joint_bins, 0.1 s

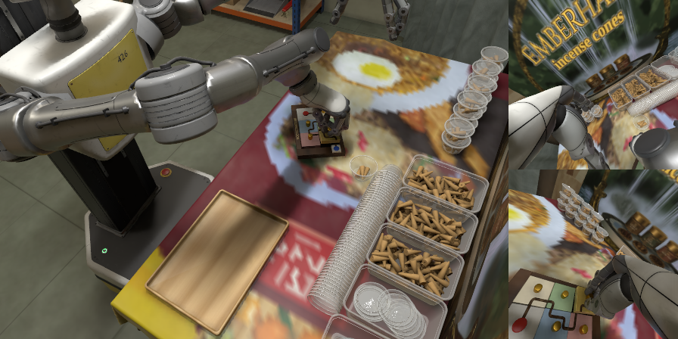R joints 111 16 -93 80 -105 65 -95, 589 191 58, 1 0 -100, 99 17 1, 2, tips 17 40 134, 26 60 136, 7 56 135, -11 47 60. L joints 84 63 -37 113 77 -106 62, 625 231 324, 0 0 -100, -100 0 0, 104, tips 9 10 133, 25 -112 135, 7 -113 135, -11 -113 131. Torso joints 467. Camera 772 -470 754, -33 53 -78, 89 45 -8

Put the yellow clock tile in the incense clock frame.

129 127 127 129 126 130 134 0 128 128 128 128 128 128 128 128 128 128 128 128 128 128 128 128 128 128 128 255 128 128 128 128 128 128 128 128 128 128 128 128 128
